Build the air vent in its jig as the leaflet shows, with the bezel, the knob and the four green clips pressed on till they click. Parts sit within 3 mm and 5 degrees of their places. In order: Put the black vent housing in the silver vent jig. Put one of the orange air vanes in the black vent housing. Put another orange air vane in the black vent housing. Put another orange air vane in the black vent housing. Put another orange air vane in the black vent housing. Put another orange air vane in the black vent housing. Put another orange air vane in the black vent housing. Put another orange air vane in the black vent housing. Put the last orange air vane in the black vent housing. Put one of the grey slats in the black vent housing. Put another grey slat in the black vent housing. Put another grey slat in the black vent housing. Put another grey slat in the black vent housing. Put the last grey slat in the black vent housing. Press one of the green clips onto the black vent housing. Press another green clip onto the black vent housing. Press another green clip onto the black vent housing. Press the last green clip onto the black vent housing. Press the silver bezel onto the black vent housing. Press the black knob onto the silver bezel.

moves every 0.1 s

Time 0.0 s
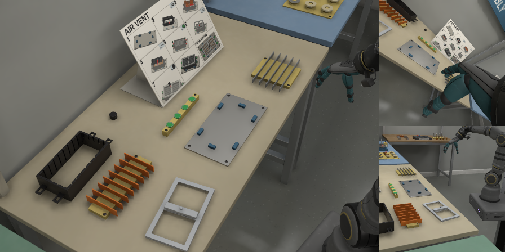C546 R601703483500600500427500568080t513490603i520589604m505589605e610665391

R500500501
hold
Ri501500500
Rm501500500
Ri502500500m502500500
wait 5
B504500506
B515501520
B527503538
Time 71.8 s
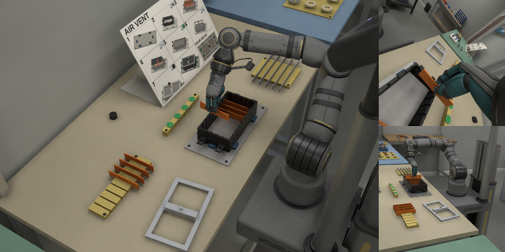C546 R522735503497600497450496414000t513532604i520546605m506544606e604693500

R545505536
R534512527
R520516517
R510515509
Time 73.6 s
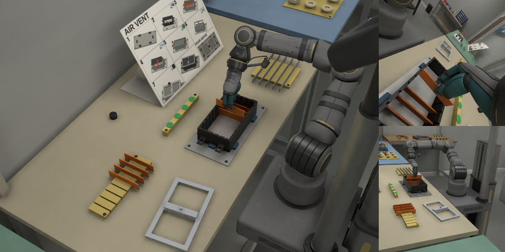C546 R533741512498600497451496413000t513532604i520546605m506544606e612697499

R500502500500494501500
R500502499500493501500
R500502499500493501500
R500502499500494500500
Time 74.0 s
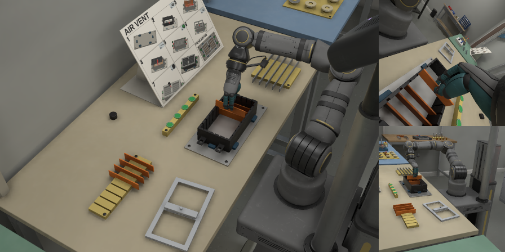C546 R533742512497600497457496410000t513532604i520546605m506544606e611698500

hold
R499502500
R499502500
R499503499
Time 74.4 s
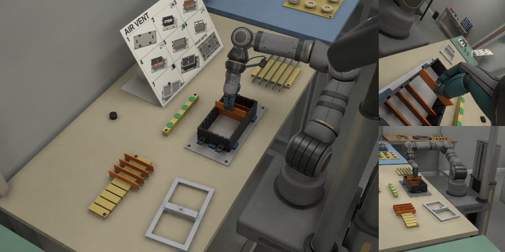C546 R533743511497600497459496409000t513532604i520546605m506544606e611699501

R499503499
R500504500
hold
hold
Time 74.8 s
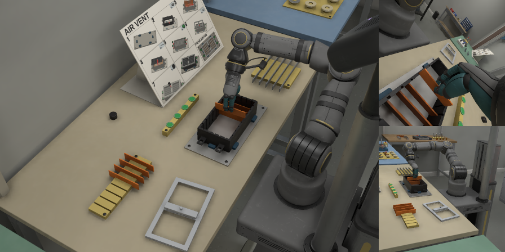C546 R533744511497600497459496409000t513533604i520545605m506543605e611699501

hold
hold
R499500500
R498500501
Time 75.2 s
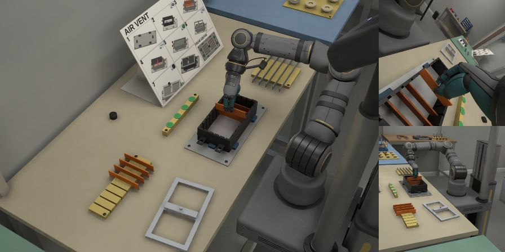C546 R533744511497600497459496409000t513532604i520546605m506544605e611699501

hold
R499500501501500501500
R500501501
R500501500
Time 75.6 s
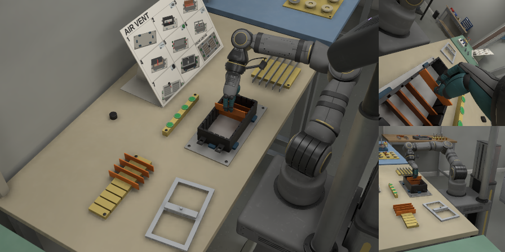C546 R533744512496600498459496409000t513532604i520546605m506544605e611699501

R500501500
R500501500
R500501500
hold
hold
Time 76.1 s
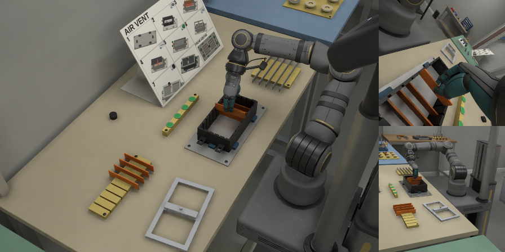C546 R533745512496600498459496409000t513532604i520546605m506544605e611699501

hold
R500500500500500501500
R500501500501500502500
hold
R500502499501500502500
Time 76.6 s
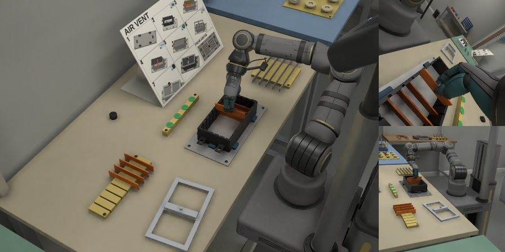C546 R533745511494600499459496409000t513532604i520546605m506544605e612700500

R500502499501500502500
R500503499501500502500
R500505500501500502500
R500509500
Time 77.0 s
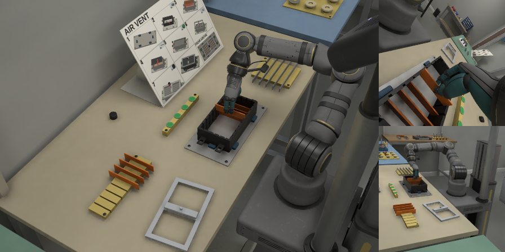C546 R533746511492600500459497409000t513532604i520546605m506544605e613700500

R500515500500500501500
R500520500
R500521500499500501500
R500519500
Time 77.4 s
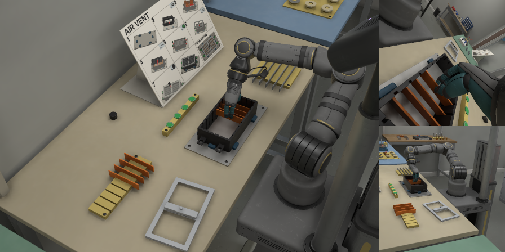C546 R533752511491600499459496409000t513533604i520545605m505543605e614702501

Rt500501500i500501500m500501500
R500507500t500498500i500503500m500504500
Rt500496501i500504501m500506500
hold
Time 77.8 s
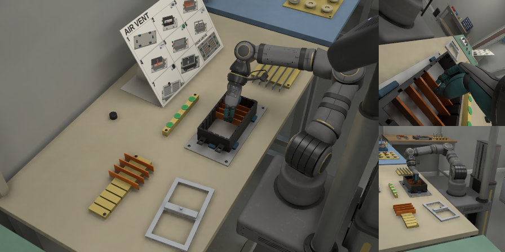C546 R533754511491600499459495409005t513531604i520549605m506548605e614703501

Ri500502500
Rt500499500
hold
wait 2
R499491501
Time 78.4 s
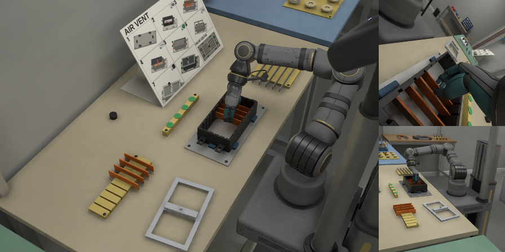C546 R533754511491600499459495409008t513529605i520550605m506549605e614703501

R499481500t500498500i500502500m500502500
R496465498
R492455494m500502500
R476461483500501499500
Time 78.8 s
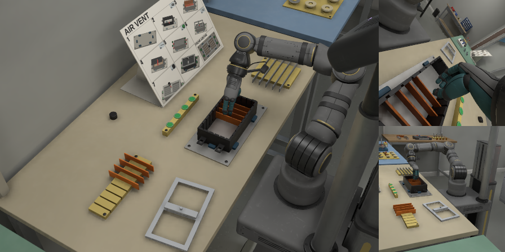C546 R532744510491600499459496409011t513527605i520552605m506551605e613700500

R460474471
R447488461500502498500
R442496457500502498500
R440499455500503498500
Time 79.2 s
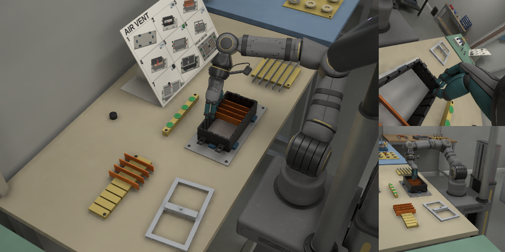C546 R516739499494600500458497409012t513527605i520552605m506552605e604695501

R439501454
R439501454500503499500
R439502454
R439501454500503499500
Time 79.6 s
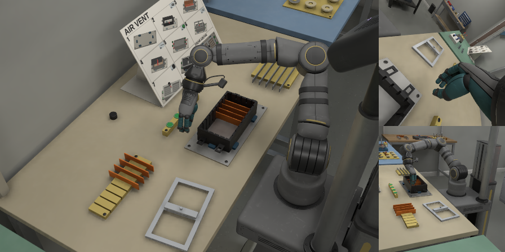C546 R497740485496600500455498411012t513527605i520552605m506552605e588691503

R438501454
R438501454500503499500e439500491
R438501454e438503488
R439501454501503499500e438506483
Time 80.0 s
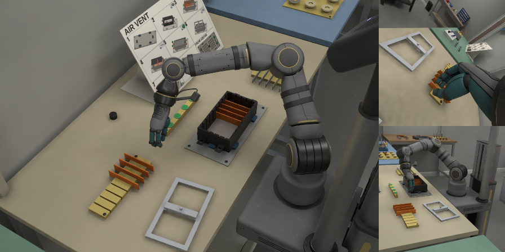C546 R477740471498600500453499412012t513527605i520552605m506552605e568690501

R439502454501503499500
R439504454
R442509456500502499500
R454520465
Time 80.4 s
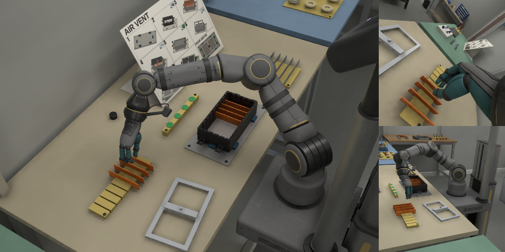C546 R458741457500600500451500413012t513527605i520552605m506552605e548694493

R469533477500502500500
R483537488
R492536496
R498529499
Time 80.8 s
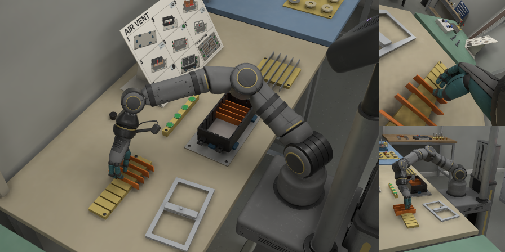C546 R452752452500600500450500413012t513527605i520552605m506552605e540699490

R500522500
R501514501
R500507501
hold
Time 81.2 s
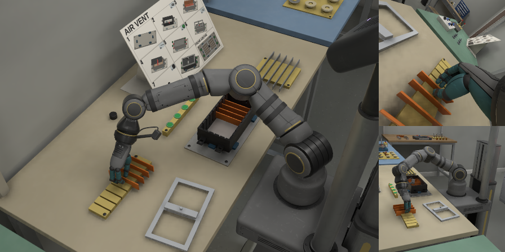C546 R452757452500600500450500413012t513527605i520552605m506552605e539701491

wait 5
R501499501
hold
hold
hold
Rt500504500i500498500m500497500
Rt500506500i500496500m500495500
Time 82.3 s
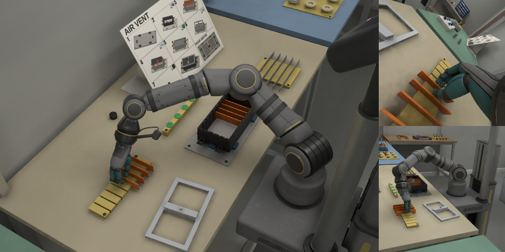C546 R452757452500600500450500413011t513528605i520551605m506551605e540701491

Ri500496500m500495500
Rt500505500i500496500m500495500
Rt500505500i500496500m500495500
Rt500501500i500495500m500499500
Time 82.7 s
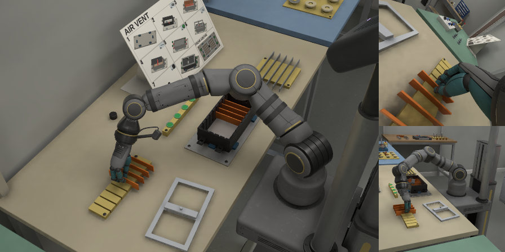C546 R452757452500600500450500413001t513533605i520547605m506546606e540701491

Rt500502499i500497500m500498499
Rt501507498i500499499m499496498
R501499501
R501493500
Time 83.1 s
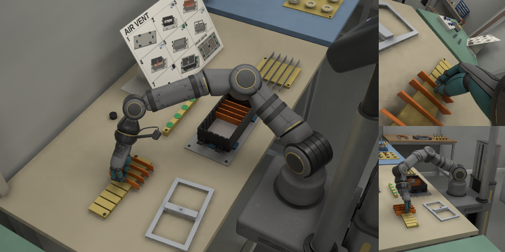C546 R452757452500600500450500413000t513533605i520546605m505545606e540701491

R501483500t500506498
R500469501
R503458503
R514455511
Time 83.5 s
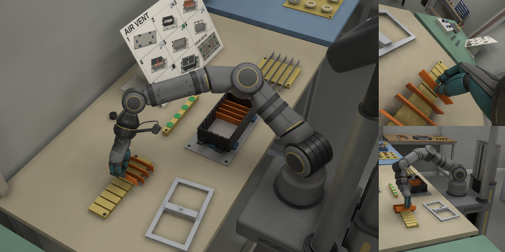C546 R452751452499600500450500413000t513534605i520547605m505545606e540698490

R529459521
R543471531i499497499e544480520
R553483538
R558491542
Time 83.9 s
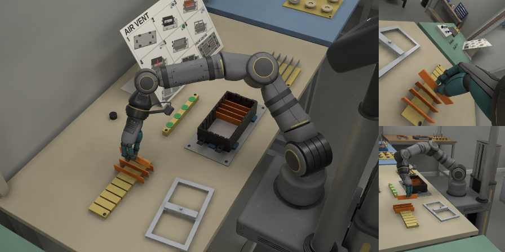C546 R464739460499600500450499414000t513534605i520547605m505545606e552691494

R560495543499499500500
R561496544
R561497544
R561497544499500499500
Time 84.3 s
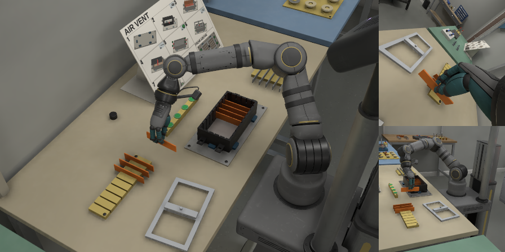C546 R480737472498600500450499413000t513534605i520546605m505545606e572688500

R561497544499500499500
R561497543e557507504
R561496543e555510502
R560496544499500500500e552511499
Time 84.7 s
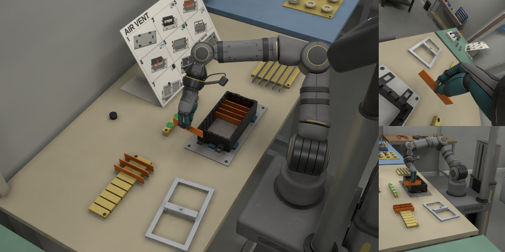C546 R502736487498600499450498414000t513534605i520546605m505545606e591689501

R560497544
R559497543498499500500
R556498540
R547505534
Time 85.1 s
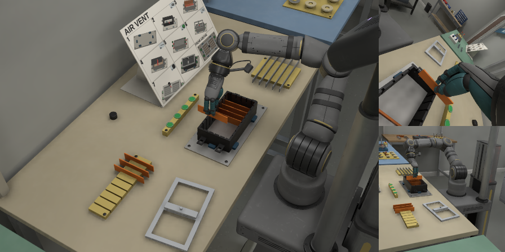C546 R521735500497600497450496413000t513534605i520546605m505545606e605693499

R535512526
R521516516
R511516508500500499500
R504511503
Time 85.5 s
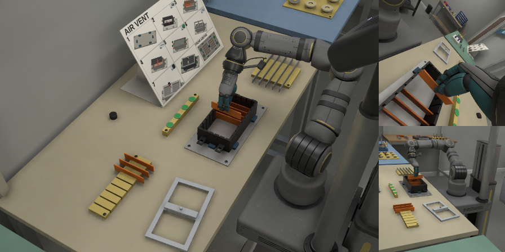C546 R530739507498600497451496413000t513534605i520546605m505545606e611696498

R501507502
hold
hold
hold
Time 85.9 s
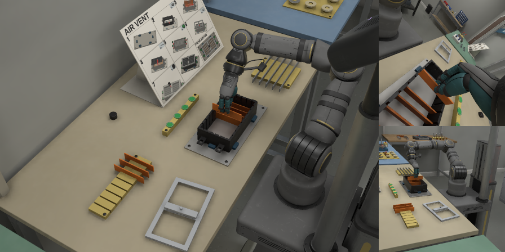C546 R530741507498600497450496413000t513534605i520546605m505545606e611696498

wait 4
R499501500
hold
hold
R499500500
hold
hold
R500500500500498501500
